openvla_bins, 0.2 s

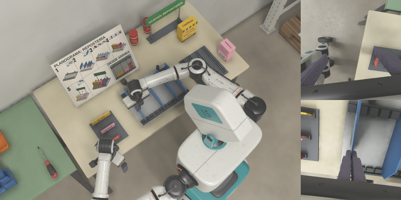R -66 42 1905, 3 39 92, 82 -54 20, 3. L -170 285 1682, 3 39 92, -79 -55 26, 128. Base. Camera 1852, -3 -39 -92

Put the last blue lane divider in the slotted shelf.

128 131 134 128 128 128 0 128 128 128 128 128 128 255 128 128 128
